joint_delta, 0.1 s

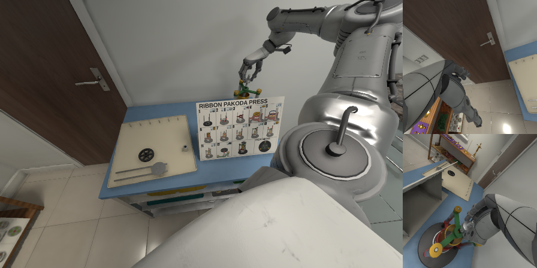R joints 88 94 -102 65 150 -74 -84, 541 -652 267, 0 0 -100, 51 86 0, 23, tips 15 30 134, 26 69 136, 7 69 135, -11 47 60. L joints 62 69 -19 124 75 -106 57, 583 313 465, 0 0 -100, -100 0 0, 104, tips 9 10 133, 25 -112 135, 7 -113 135, -11 -113 131. Torso joints 747. Base. Head -35 50. Camera 118 -46 640, 52 -36 -77, -57 -82 0

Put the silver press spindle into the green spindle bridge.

R496499501500502503497485t500511497i499493498m500496499r500500500 B500500500 E500500
